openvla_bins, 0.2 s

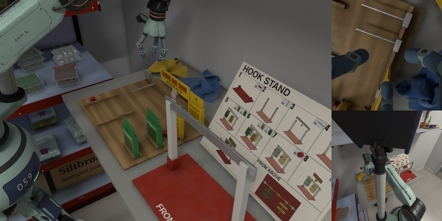R -54 -223 1184, -15 78 61, 93 -10 35, 54, tips 0 -35 146, 31 17 146, -30 18 146. Base. Camera 672, -4 -82 -58

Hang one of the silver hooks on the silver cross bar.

132 132 140 125 121 100 96 128 128 128 128 128 128 128 128 128 128 128 128
